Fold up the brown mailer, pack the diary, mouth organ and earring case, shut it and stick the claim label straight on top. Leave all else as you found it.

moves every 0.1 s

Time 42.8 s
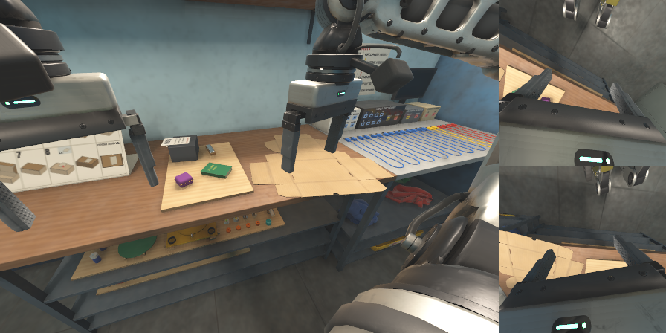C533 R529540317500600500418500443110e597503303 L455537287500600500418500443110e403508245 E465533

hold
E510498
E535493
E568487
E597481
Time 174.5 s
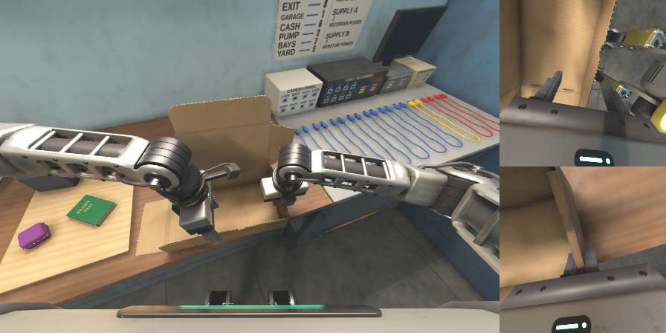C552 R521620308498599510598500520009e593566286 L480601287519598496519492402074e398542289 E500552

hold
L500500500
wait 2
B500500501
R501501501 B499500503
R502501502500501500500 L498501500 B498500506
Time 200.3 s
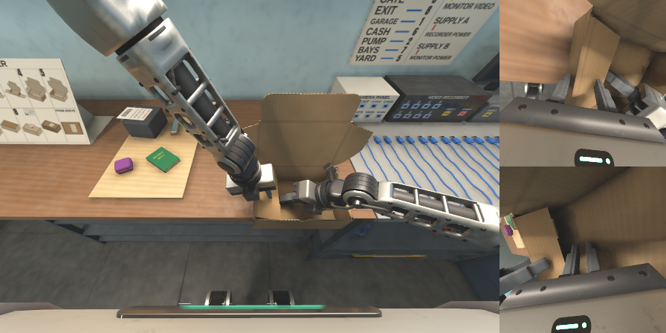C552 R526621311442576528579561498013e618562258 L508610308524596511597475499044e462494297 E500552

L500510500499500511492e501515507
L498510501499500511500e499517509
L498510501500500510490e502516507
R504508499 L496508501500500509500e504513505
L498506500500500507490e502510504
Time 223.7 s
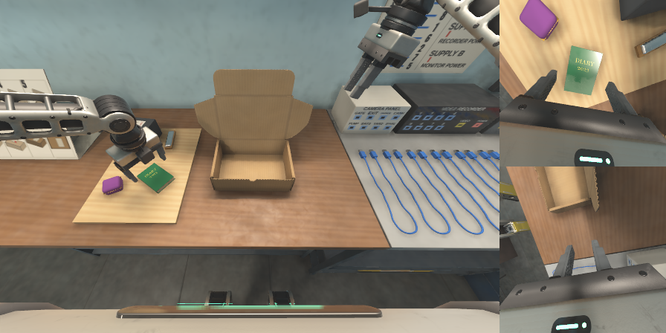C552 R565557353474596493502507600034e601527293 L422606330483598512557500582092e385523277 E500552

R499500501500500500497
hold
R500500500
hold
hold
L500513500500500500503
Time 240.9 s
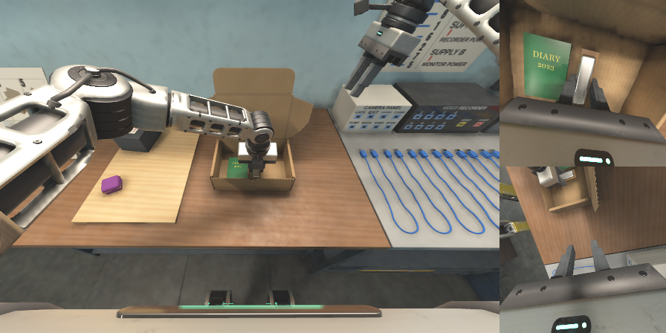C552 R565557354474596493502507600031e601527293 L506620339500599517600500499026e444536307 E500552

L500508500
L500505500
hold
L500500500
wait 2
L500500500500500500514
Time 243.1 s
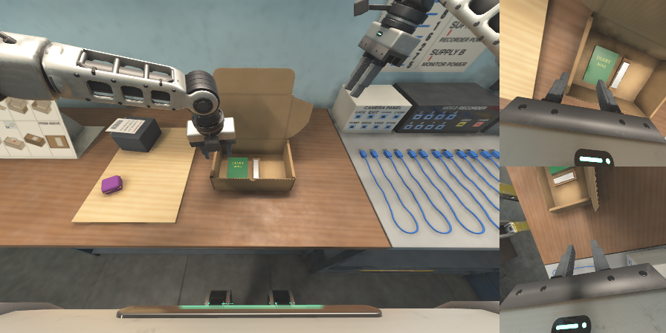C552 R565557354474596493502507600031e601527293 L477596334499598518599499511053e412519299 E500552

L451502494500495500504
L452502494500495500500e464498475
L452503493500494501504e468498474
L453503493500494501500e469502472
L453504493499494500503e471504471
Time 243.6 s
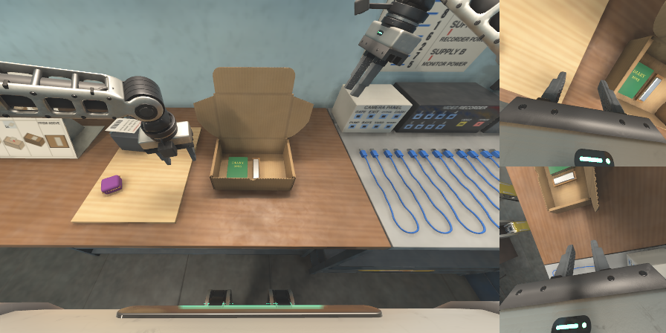C552 R565556354474596493502507600031e601527293 L448597330496598517597500522061e392518285 E500552

L452505493499494500500e473505470
L452506494500495500504e475506468
L452508493500495501500e478507468
L452508493500494501504e481507468
L452508494500494500500e484507470
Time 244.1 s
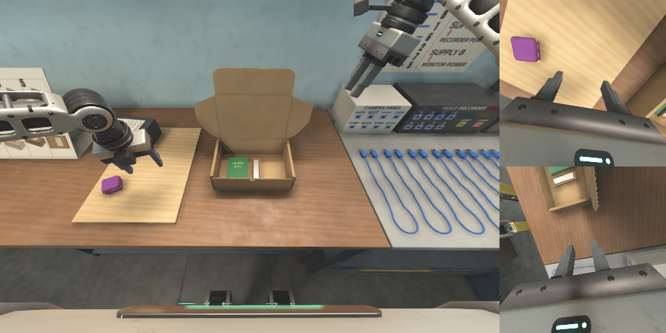C552 R565557354474596493502507600031e601527293 L424601327495599516595500532072e379522267 E500552

L452508494500494500504
L452508492500494501500
L452509492500494501504
L453508494500495500500
L464506495500496500500
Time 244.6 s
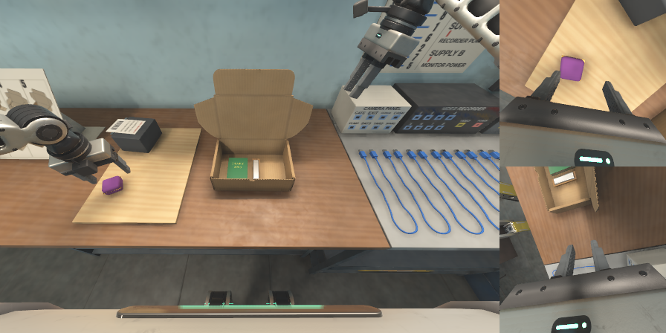C552 R565557354474596493502507600031e601527293 L394606323493599515590500543080e373527252 E500552

L483502497
hold
hold
hold
hold
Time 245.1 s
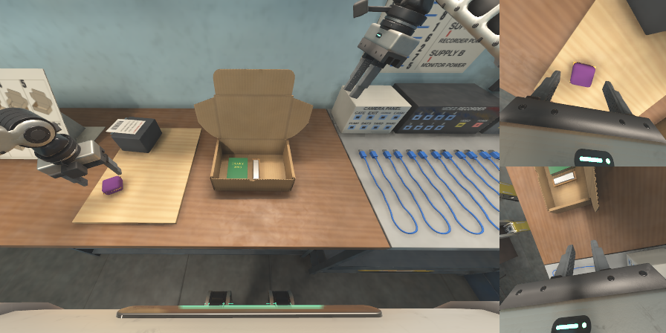C552 R565557354474596493502507600031e601527293 L390607322492599515590500545080e372528250 E500552

L500511500496500498503
L500521500492500496496
L501524500491500496500
L501522499493500496500
L500519499495500497496
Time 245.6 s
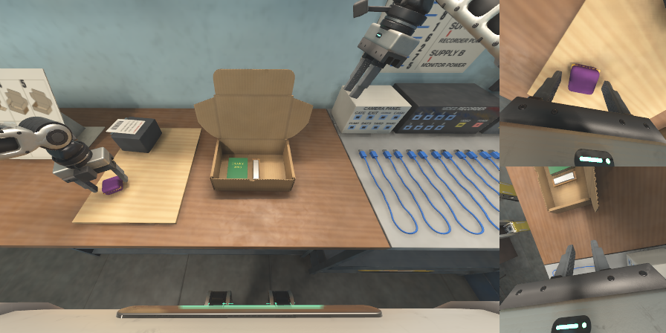C552 R565557354474596493502507600031e601527293 L390616322498600503590500544076e375529258 E500552

L500515500496500498500
L500509500498500499496
L501504500
hold
hold
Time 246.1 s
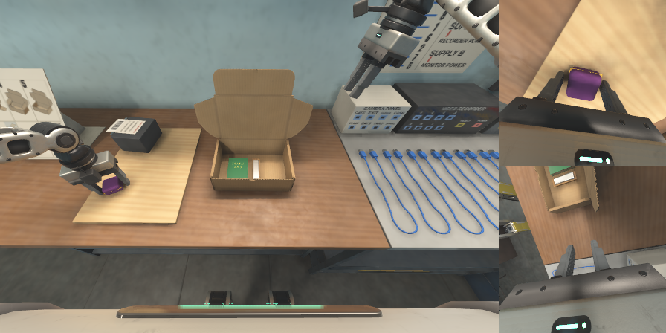C552 R565557354474596493502507600031e601527293 L390621322500600500590500544068e376530261 E500552

L499500500500500500496
hold
L500500500500500500496
hold
L500500500500500500496
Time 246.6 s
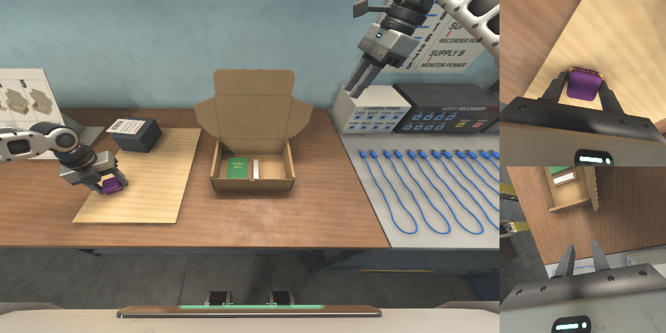C552 R565557354474596493502507600031e601527293 L390621322500600500590500544056e376530261 E500552

hold
L500500500500500500496
hold
L500500500500500500496
hold
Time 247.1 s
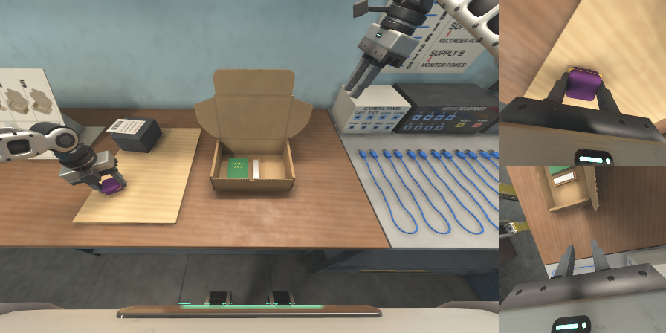C552 R565557354474596493502507600031e601527293 L390621322500600500590500544050e376530261 E500552

L500500500500500500496
hold
L500500500500500500496
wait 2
L500481500
L501461499
L503454500500499500500
L506458501500498500500
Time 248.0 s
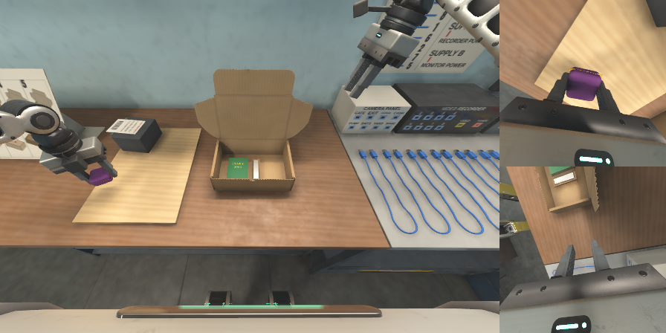C552 R565557354474596493502507600031e601527293 L391605322500600501589500545050e374527256 E500552

L519468503499495500500
L533479505499492500500
L541490506500491500500
L544497506500490500500e509494522
L544500506500489500500e512492526
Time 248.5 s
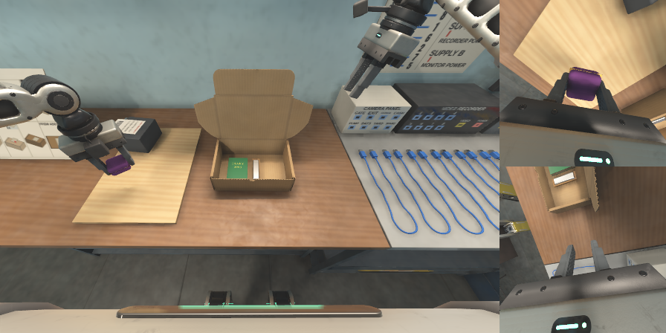C552 R565557354474596493502507600031e601527293 L411597324499600500581501559050e376524262 E500552

L544500507500489499500e513493526
L545500506500489499500
L545500506500489500500
L545500506500489500500
L544500506500489500500e522496528
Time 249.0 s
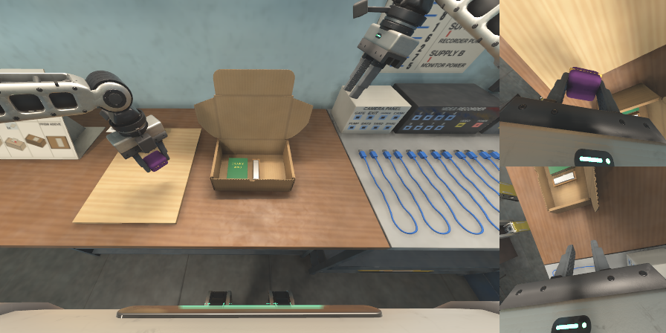C552 R565557354474596493502507600031e601527293 L436597328500600500566501575050e386522278 E500552

L544500506500489499500e524495527
L544500507500489499500
L545500507500489500500
L545501506500489500500
L545500505500490500500
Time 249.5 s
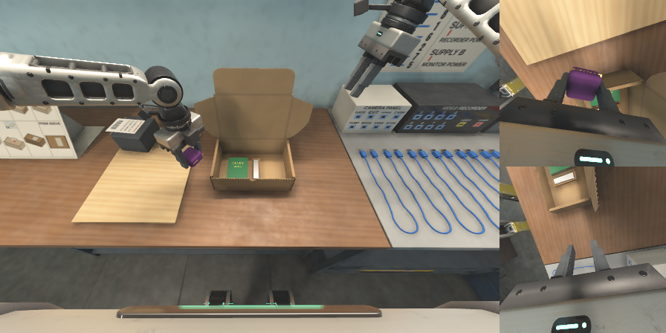C552 R565557354474596493502507600031e601527293 L461597331500600499549501587050e401521293 E500552

L544499505500490500500e534498521
L544500506501489500500e535498519
L544500507501489500500e536500517
L545500506500489499500e537502515
L545500506500489499500e539503513
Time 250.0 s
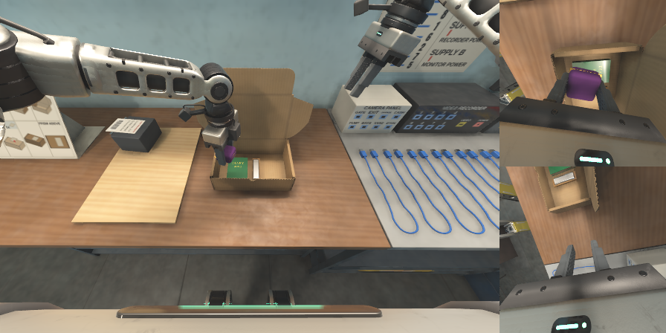C552 R565557354474596493502507600031e601527293 L483597334500600499532501595050e422521303 E500552

L545500506500490500500
L545500507501490500500
L544500507501489500500
L544501506500489500500
L543503506500490499500e544506500
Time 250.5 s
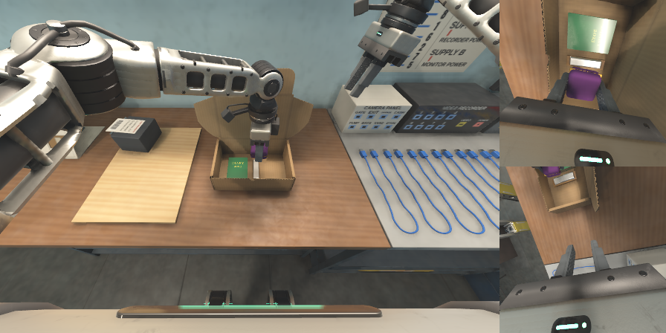C552 R565557354474596493502507600031e601527293 L511597338500600499509501600050e445525307 E500552

L540509506501491499500
L525524505501494500500
L510538502500497500500
L502544501
L500543499
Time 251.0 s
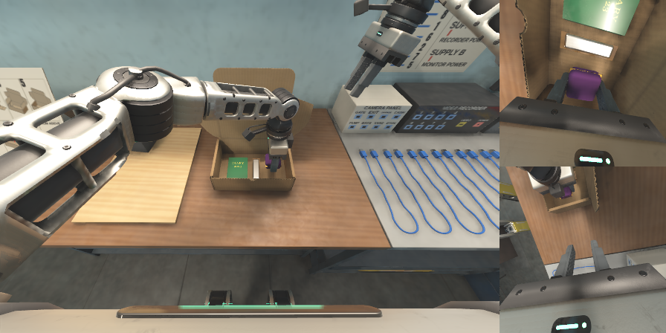C552 R565557354474596493502507600031e601527293 L520615340500600499501501600050e461535305 E500552

L499531499
L500517500e504507497
L500508500
L500505500
hold
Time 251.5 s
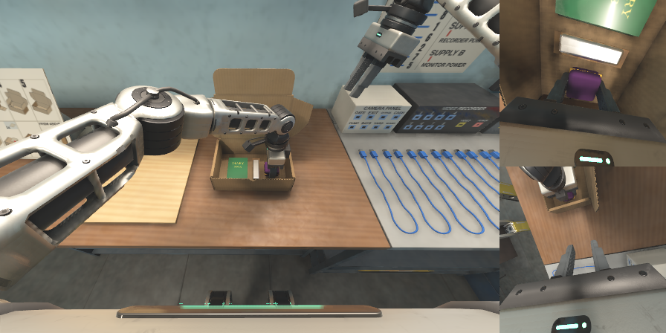C552 R565557354474596493502507600031e601527293 L520623340500600499501501600050e463541304 E500552

L500500500
hold
hold
L500500500500500500515
hold
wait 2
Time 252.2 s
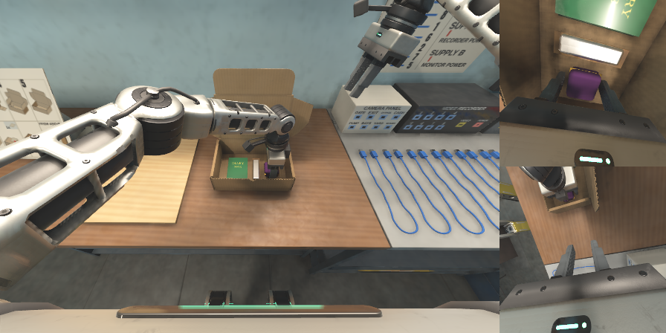C552 R565557354474596493502507600031e601527293 L520623340500600499501501600065e463541304 E500552

L500497500
L500481500
L499464500
L498457499
L497456499500501499497e488472505
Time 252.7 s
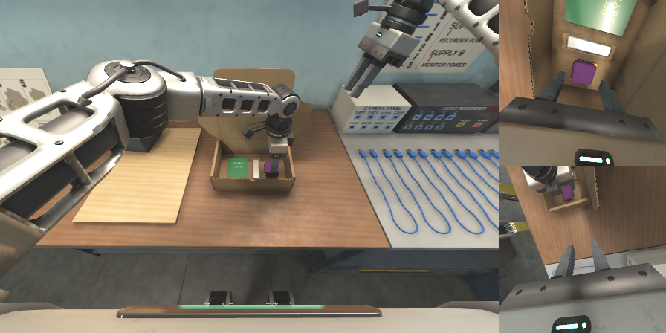C552 R565557354474596493502507600031e601527293 L520610340500600500501500600065e459534306 E500552

L489460500499502497500e477474504
L478465501498503495497e466479504
L469473502498505492500e455485502
L464481501497507491497
L463482501497507490500
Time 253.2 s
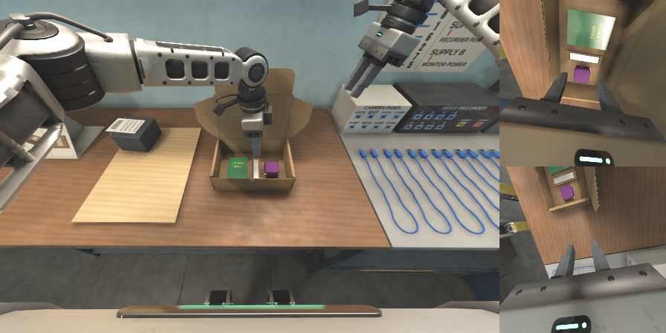C552 R565557354474596493502507600031e601527293 L507592340511599497510502600055e438523307 E500552

L462482501497507490497
L461483502497507490500
R499501501 L462483502496506490497e460500487
R493502505 L462483503497506490500
R487503509 L462483504497506490496
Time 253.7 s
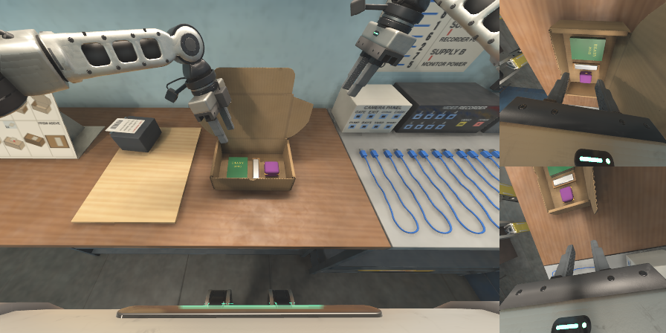C552 R563557355474596493502507600031e600527294 L483580341532594488524504597045e414523301 E500552

R484504511 L461483507497504490500
R484504511 L462484511497501490496
R484504510 L465485515497498489500e483503490
R484505510 L466486519497496488496e488503492
R484506511 L468489524497492488500
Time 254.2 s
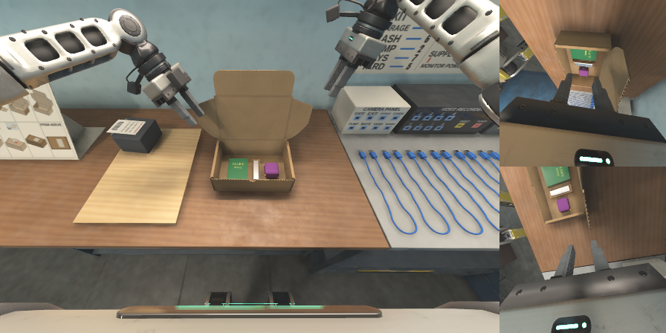C552 R554561361474596493502507600031e592527299 L463573349552584485523504597037e402527294 E500552

R485506511 L471491528497489488497
R486507509 L474491530497488489500
R488511506 L478493529497488490496
R491515503 L491503524498490491500
R493516501 L503512517499493494500
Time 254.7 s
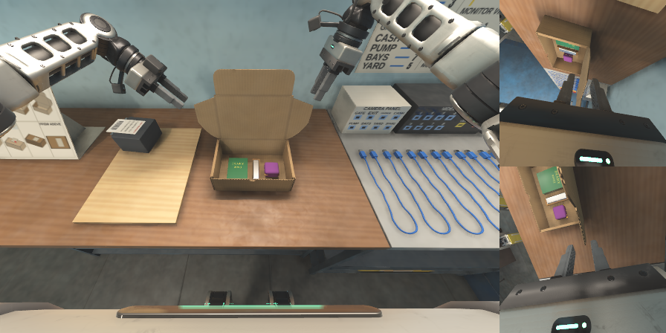C552 R547566364474596493501507600031e585529302 L453571364569572493503507600030e405531296 E500552

R496511500 L505511509499496497500
hold
hold
hold
hold
hold
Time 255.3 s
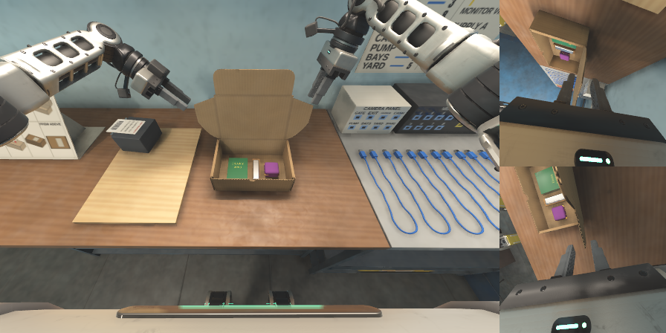C552 R546568364474596493502507600031e585530302 L454573365571570494501507600030e407533297 E500552

R498509500500500500495 L508508500500500500496
R495518500500500500490 L516516500499500500490
R494522499 L519518499
R494520499500500500494 L515515499500500500494
R496515499 L511511499
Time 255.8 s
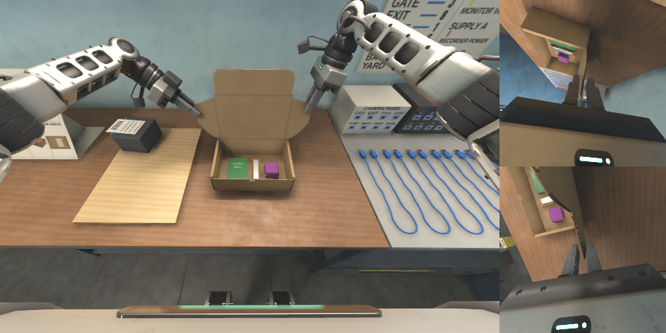C552 R544577364474596493502508600015e585534302 L461580365571570494501508600014e409537298 E500552

R497509499 L507507500e502499502
Le501497501
L501500500
hold
R500501500500500500486 L500500500500500500486
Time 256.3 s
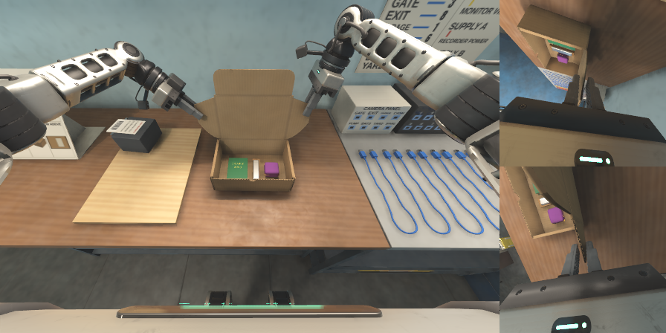C552 R543579364474596493502507600014e585535302 L463582365571570494501508600014e410537298 E500552

hold
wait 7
R500500499
hold
hold
hold
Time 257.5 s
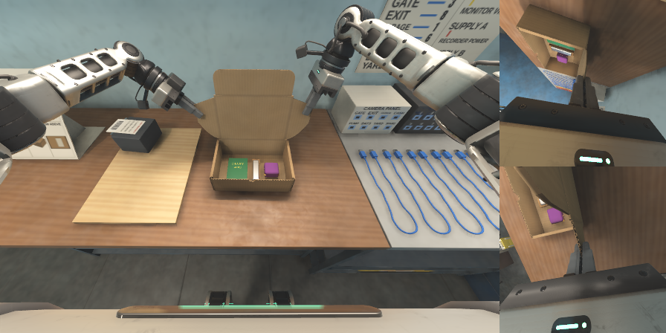C552 R543579364474596493502507600002e585536301 L463582365571570494501507600002e409537298 E500552

R500499498500504500500 L499499499500496501500
R500499497500508500500 L499499496500492501500
R500499495500511499500 L499499494500488501500
R500499494500515499500 L500499493499485501500
R499499493500517499500 L501499493499484502500
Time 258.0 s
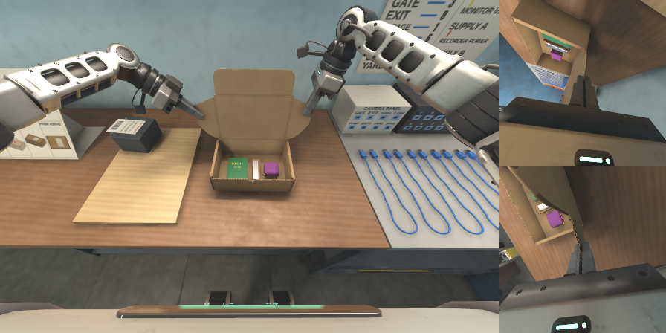C552 R543579362474597498519507598002e589536299 L463581363570571506484507598002e400536292 E500552

R498499493500518499500 L501499492499483502500
R497499493500518499500 L502500492499482502500
R497499493500518499500 L502500493499482502500e485488487
R497499494500518499500 L503500493499482502500e488486489
R496499495500518499500 L503499493499482502500e491486491
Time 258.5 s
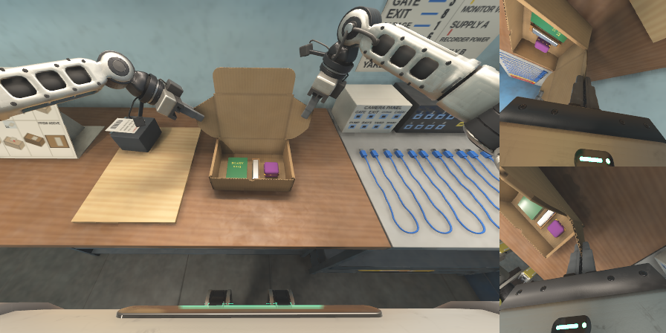C552 R542577358477597506551506586002e594537296 L464580359562573529452506587002e390530284 E500552

R496498495500518499500 L503499493499483502500e494485493
R496499494500518499500 L504500493499483502500
R496500494500518499500 L505501494499482502500
R495500495500518499500 L505500495499482502500
R494499496500518499500 L505500495499482502500
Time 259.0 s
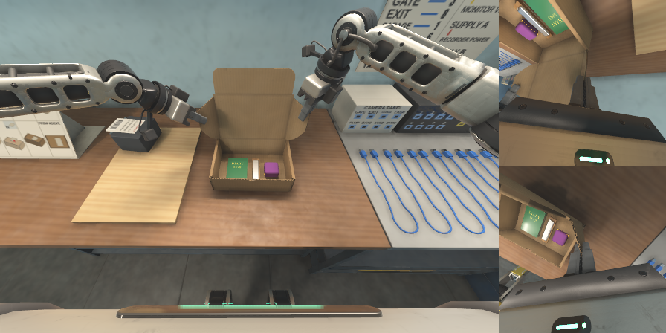C552 R539577355482598512574505567002e596537295 L466580356549574546428505569002e389523282 E500552

R494499496500518498500 L506500496499482501500
R494499496500518498500 L506500496499482501500
R494500497500518499500 L506500497499482502500e512496512
R494500497500518499500 L506500497499483502500
R494500498500518499500 L506500497499483501500
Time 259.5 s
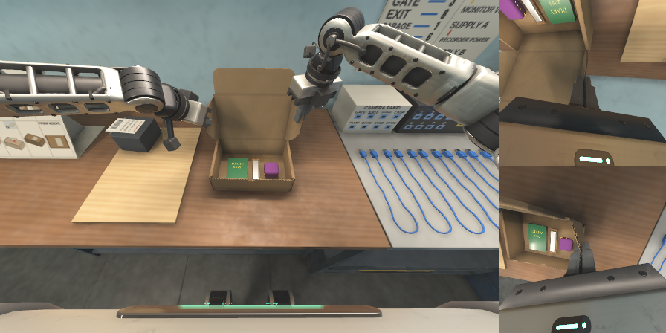C552 R535577353491598517594503534002e594537297 L470580354526575560407502537002e394522287 E500552

R493500498500517499500 L507500498499482501500
R493500499500518498500 L507500498499482501500
R493499499501518498500 L507499499500482501500
R493499499501517499500 L507499499500483501500
R494500500500515499500 L506500499499485501500e522497514
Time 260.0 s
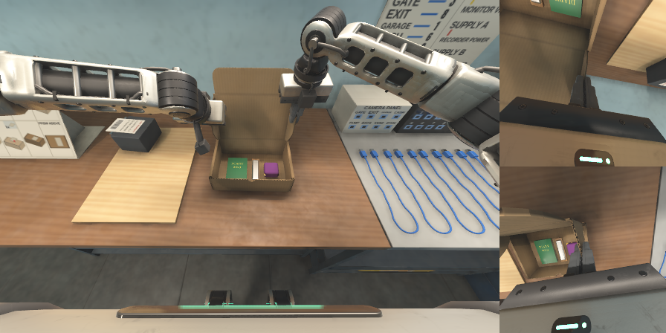C552 R532577352500598519600500501002e589536300 L474579353503576565400500504002e405522296 E500552

R495500501500512499500 L505500500499488501500
R497500500
R499500500501502500500 L501500499500498500500
L500500499
hold
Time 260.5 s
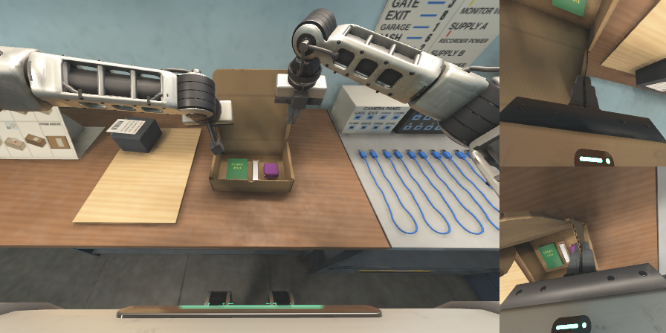C552 R530578352502598518600499490002e587536301 L475580353495576565400499493002e410522299 E500552

hold
hold
R500501497503500500500 L500501498502500500500
R500502494507500500500 L500503495506500500500
R500504492509500500500 L500504492508500500500
R500505490510501500500 L499505491510500500500
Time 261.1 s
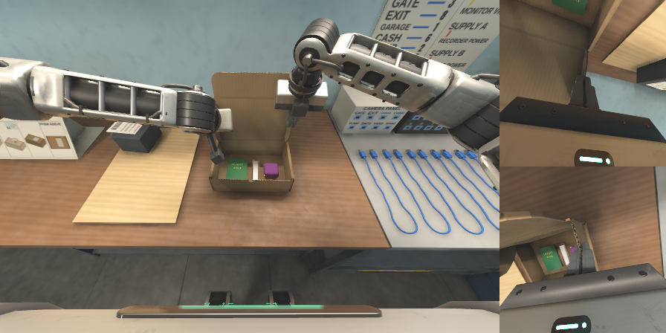C552 R530579350502596527600500490002e590538299 L475581351495570571400500493002e409524298 E500552

R500506489512501500500 L499507491511500500500
R500507489513500500500 L500507490512499500500e503510502
R500508489513500500500e512505492 L500508489512499500500e505511503
R501508490513500500500 L500508490513500500500
R500509491513501500500 L500509491512500500500
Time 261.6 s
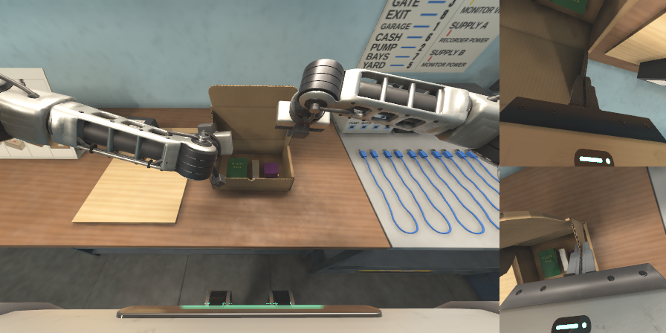C552 R530582344503587549600502491002e597540294 L475584346495550586400502493002e410531299 E500552

R500510491514501500500 L500510492513499500500
R500510491514500500500 L500510492513499500500
R500511491513500500500 L500510493512500500500e510516503
R500511492512500500500 L500510494511500500500e510516502
R500510493511500500500 L500509495510500500500e507521498
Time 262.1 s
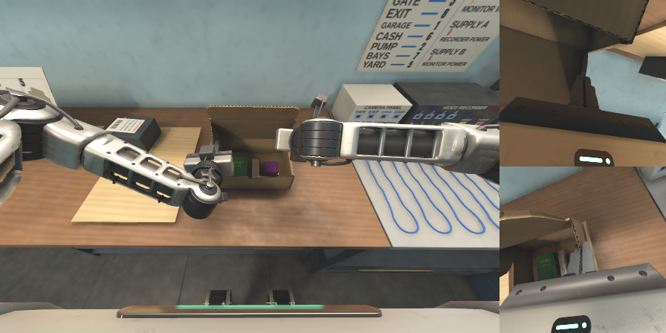C552 R530588339503569572600504491002e600547291 L475590341495524597400504494002e415541300 E500552

R500508495508500500500 L500507495508500500500e503520496
R500507496506500500500 L500506496506500500500e502516496
R500504497504500500500 L500504498503500500500e501509498
R500502499
hold
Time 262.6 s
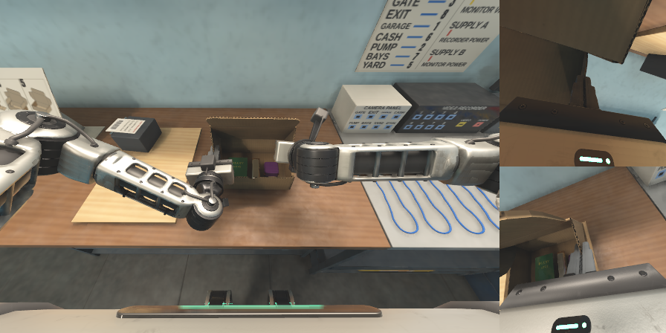C552 R530590337504563578600505492002e600550289 L475592340496516599400505495002e416548299 E500552

L500500500
R500501500499500501518
hold
hold
hold
R500498498
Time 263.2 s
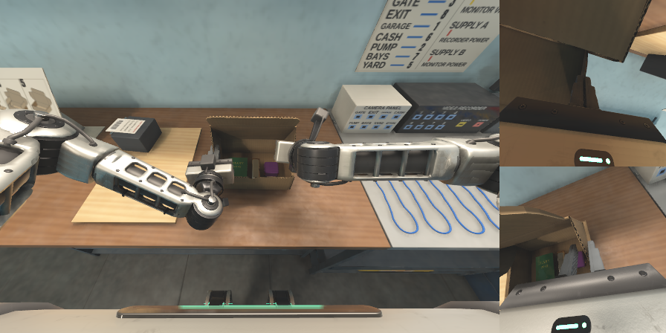C552 R530590337503564577600505492020e600550289 L475592340496517599400505495002e416548299 E500552

R499488486
R500478477500499499503
R504478482497494496500
R508483493494488494505
R509487501493485494500
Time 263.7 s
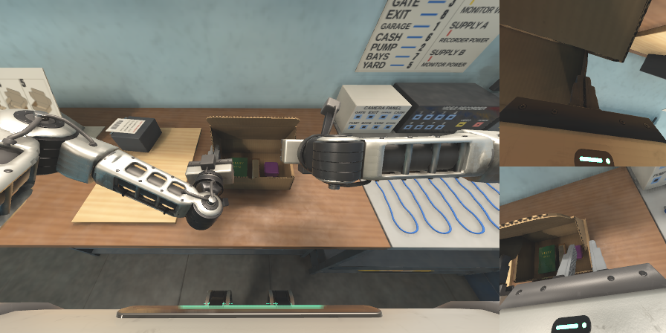C552 R532581330499567574600500501025e604545288 L475592340496517599400505495002e416548299 E500552

R509488504493485494500
R510489504493485493500e518478487
R510489504493484493503e516479486
R510489504493484493500
R511489504493485493500
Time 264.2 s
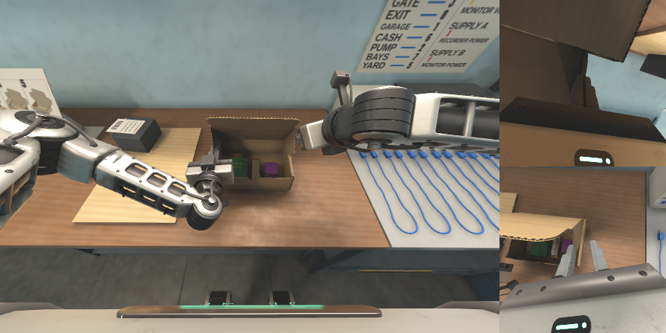C552 R537575332488577563594489531028e614534280 L475592340496517599400505495002e416548299 E500552

R511490503493485493500
R510489504493485493503
R510489504493485493500
R509489504493484493503
R505489506493484493500
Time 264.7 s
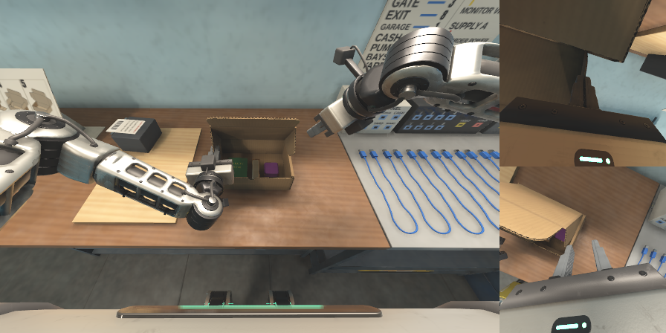C552 R543569334482586547579484559034e617528276 L475592340496516599400505495002e416548299 E500552

R500490508493485493503
R493490510493485493500
R489489511494485493504
R487489512494485493500
R487489512493485493504
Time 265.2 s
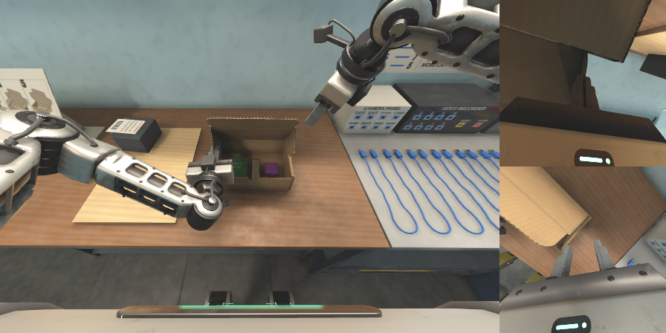C552 R539563339483594530556484581041e609524286 L475592340496516599400505495002e416548299 E500552

R486489512493485493500
R486490513493485493503
R485490513493485493500
R482491512494485493504
R474494508495486494500
